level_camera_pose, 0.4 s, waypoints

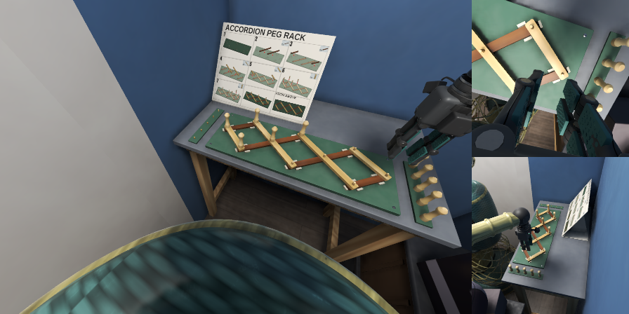R 413 311 278, -1 100 1, 91 1 -42, 32. Base. Camera 435, 0 77 64, 100 0 0
R603578319499600501591501458032 B500500500

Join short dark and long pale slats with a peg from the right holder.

R621581304500600500591500458032
